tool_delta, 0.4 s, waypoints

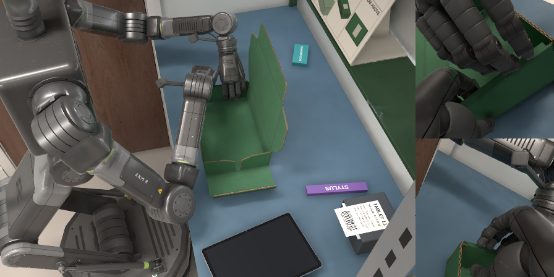R -68 953 950, -4 97 25, 13 -25 96, 27, tips 15 27 124, 21 67 126, 5 70 127, -13 67 121, -27 69 109. L 18 1010 990, 0 100 0, -14 0 99, 9, tips 15 -40 123, 21 -64 125, 4 -64 124, -13 -63 121, -27 -64 109. Base. Camera 1036, -3 78 62, 100 4 0

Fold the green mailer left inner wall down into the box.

R501502501508502502490t500500500i500500500m500481497l500500500 L498501501500500500509t500505499i499495500m500498500r500497499l500495500 B500500500
